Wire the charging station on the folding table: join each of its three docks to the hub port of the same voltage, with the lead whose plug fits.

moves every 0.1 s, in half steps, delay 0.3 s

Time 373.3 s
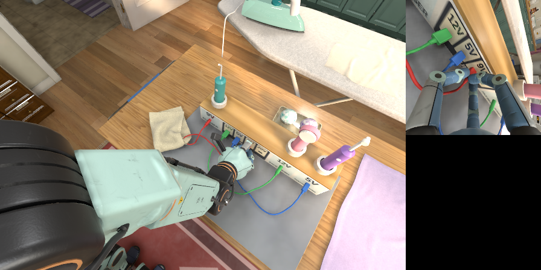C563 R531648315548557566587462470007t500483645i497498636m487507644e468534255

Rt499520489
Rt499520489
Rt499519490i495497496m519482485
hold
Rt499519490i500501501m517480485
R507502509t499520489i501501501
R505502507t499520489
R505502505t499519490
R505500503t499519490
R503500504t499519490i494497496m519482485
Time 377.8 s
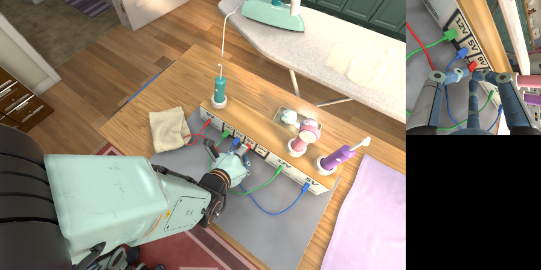C563 R526644309548557567587461470017t500481646i510506643m484509645e466528252

R476472491
R463462494498502500500t500496500i504503500m497502500
R451472508496508501500i503502500
R444490521496510503500t500497500i503502500m497502500
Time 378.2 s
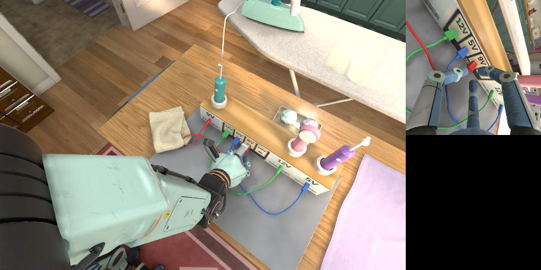C563 R525643309548557567587461470026t500479647i517510646m482510647e465525251

R440498529496512503500
R440498531496514503500t500497500i503502500m497502500
R438498532494514503500
R440496529494514501500t500497500i503502500m497502500
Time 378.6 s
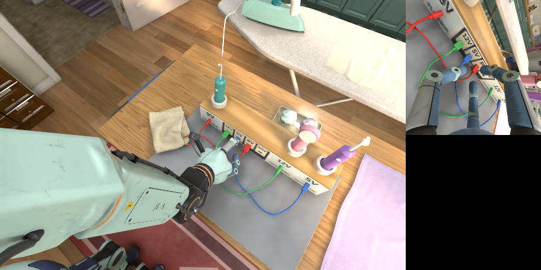C563 R514638311551559563586462466033t500475647i521512647m479512647e456519256

R440496529494514501500
R440498531494514503500t500497500i503501500m497502500
R440498531496514503500m498501500
R440500533496514503500t500496500i503502500m497502500
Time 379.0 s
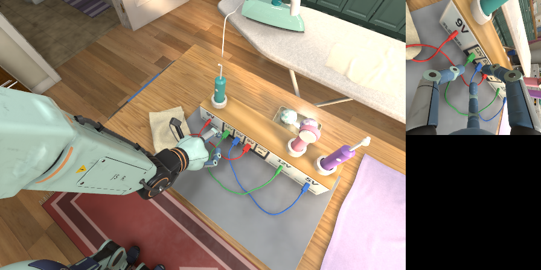C563 R501637317557562555582461458040t500472647i524514647m476514647e445516264

R443504537496516503500m498501500
R445508541496518503500t500497500i503502500m497502500
R450508544498518502500t500498500
R452508544499518504500t500497500i503502500m497502500
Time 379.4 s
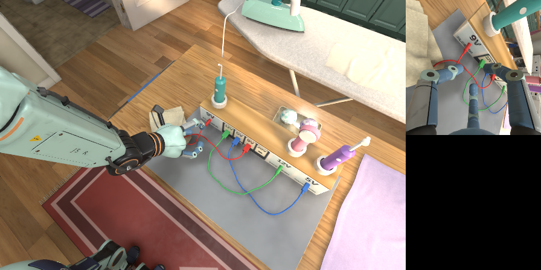C563 R488637324561564546578462451047t500468647i527516647m473516647e434515271

R450508542499518504500
R450508542498518502500t500496500i503502500m497502500
R450510544498516502500
R452518542499516504500
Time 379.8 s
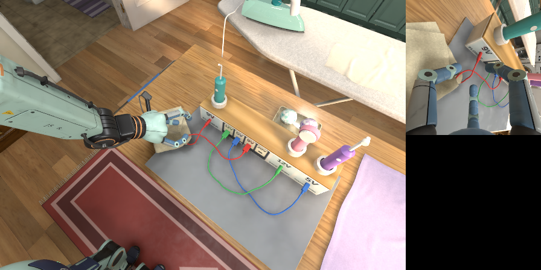C563 R477639333565567537572463441054t500465647i530518647m470518647e424518278

R455532535498512502500i501500500m499500500
R458542531498508502500
R460544530498508502500
R469532523500506502500
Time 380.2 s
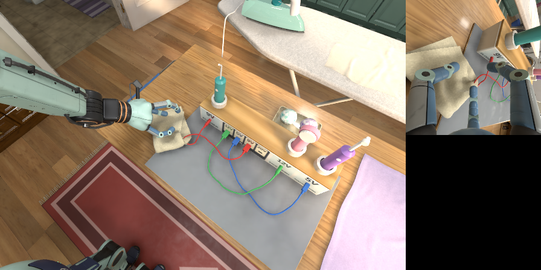C563 R467642342567568528565463434060t500462647i532519647m468519647e415524285

R484516513
R496504503
hold
hold
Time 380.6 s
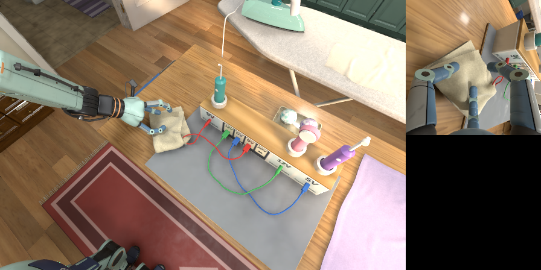C563 R459650347568569524562463431060t500462647i532519647m467519647e411531289

R502502500
R502506500
R502510500
R500510500
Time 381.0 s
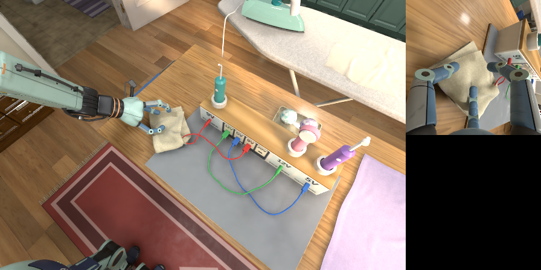C563 R459651347568569525562464431060t500462647i532519647m467519647e411531290

R500508500
R500506500
R502506500
R500506500
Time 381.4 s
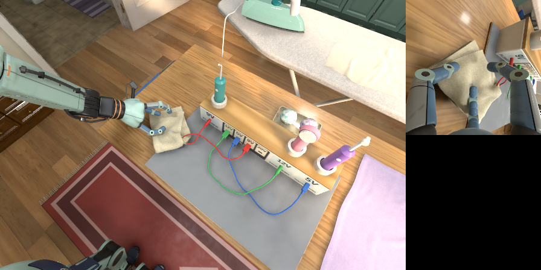C563 R459653347568569525562464431060t500462647i532519647m467519647e412533290

R500504500
R500504500
R500504500
R500504500
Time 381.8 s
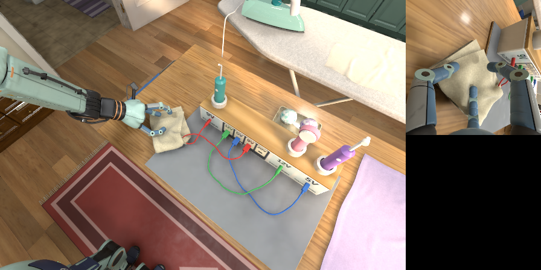C563 R459654347568569525562464431060t500462647i532519647m467519647e412534291

R500504500
R500506500
hold
R500504498
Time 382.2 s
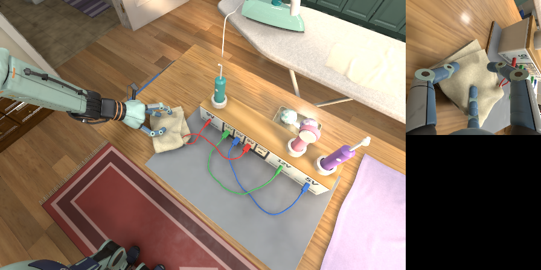C563 R459655347568569525562464431060t500462647i532519647m468519647e412534291

R500504498t500501500
R500506498
R500500500
Rm498500500
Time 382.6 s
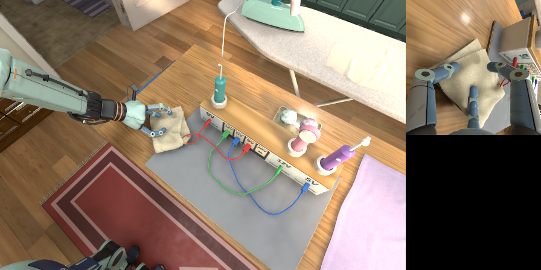C563 R459655347568569525562464431059t500462647i532519647m468519647e412535291

Rt500499500
hold
Rm498499500
hold
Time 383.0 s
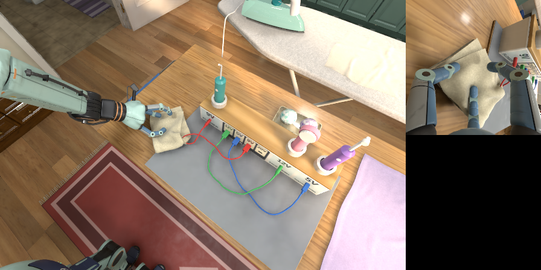C563 R459655347568569525562464431059t500463647i532519647m468519646e412535291

Rm497499500
R496500501
R492500501t500499500
R488500504
R488500504
R490500503
R490500502
R488500502m499499501
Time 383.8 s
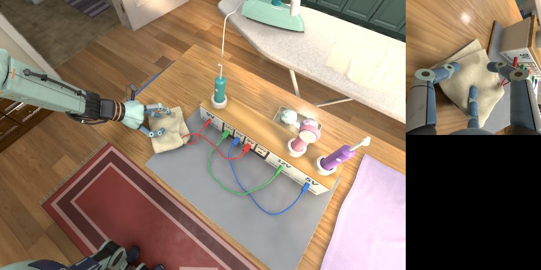C563 R458655347568569525562464431060t500463646i532519647m467519646e411535291

R488500502
R490500503
R490502503
R490502503
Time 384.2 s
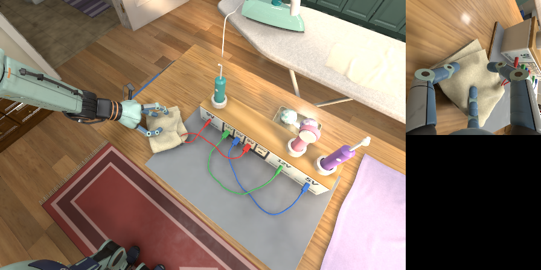C563 R455655348568569525562464431060t500462646i532519647m467519647e409535291

R488502504
R488502504t500498501
R490502503
R490502502m499499500
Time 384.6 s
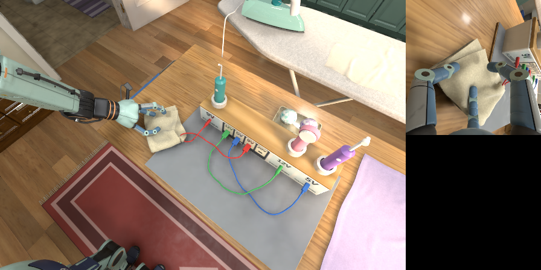C563 R453655349568569525562464431060t500463646i532519647m467519647e408535292

R490502502
R490500503m499499499
R490500503
R492500501t500499500
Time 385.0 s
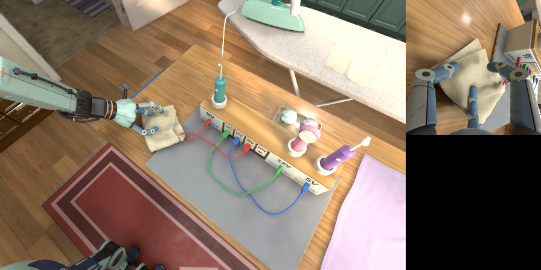C563 R451655349568569525562464431060t500462647i532519647m467519647e406535292

hold
hold
hold
R498500500m498500501
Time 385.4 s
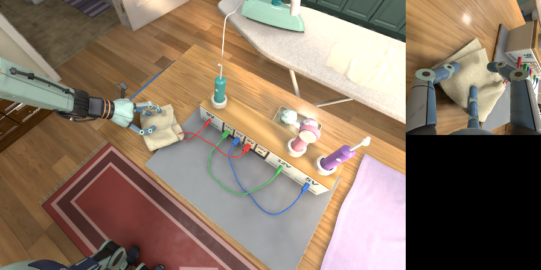C563 R449655349568569525562464431059t500462647i532519647m468519646e405535292

R494500501
R492500501t500498500
R494502501m498499500
R494502501
R494502499
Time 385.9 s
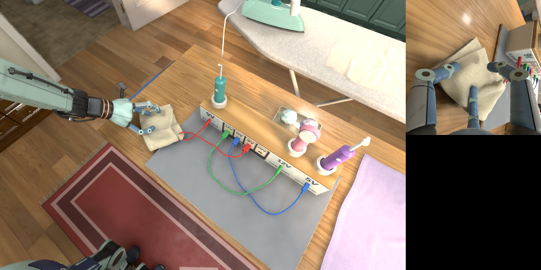C563 R448655349568569525562464431060t500462647i532519647m467519647e405535292

R494502499
R494502499t500499500
R492502499
R492500499
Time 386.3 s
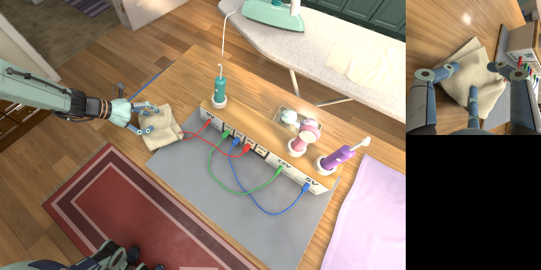C563 R447655349568569525562464431060t500462647i532519647m467519646e404535292

R492500499
R494502499
R494502499
R492500501
